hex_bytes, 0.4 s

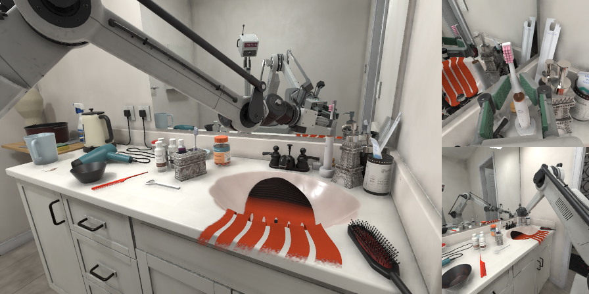R 358 139 736, 90 27 35, 37 0 -93, 17. Base. Camera 325, -1 26 96, 100 5 0

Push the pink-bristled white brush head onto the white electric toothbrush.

7E280380D800800800FFF800800800
